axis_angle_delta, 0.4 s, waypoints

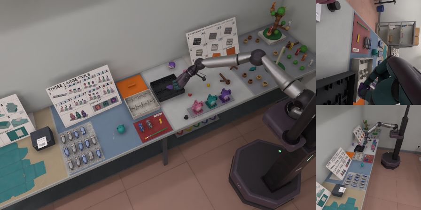R 631 500 123, 52 48 -71, -67 74 0, 0, tips 15 37 124, 16 58 126, 6 44 67, -10 42 60, -21 40 55. Base. Camera -399 1038 1526, 54 -21 -81, -43 -90 -5

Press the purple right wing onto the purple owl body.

position: 0.0 0.0 0.0; gripper: 0.0; thumb: 0.0 0.3 -0.1; index: 0.0 -0.4 -0.1; middle: 0.0 0.0 0.0; ring: 0.0 0.0 -0.1; little: 0.0 0.0 0.0
base: 0.0 -10.1 0.0
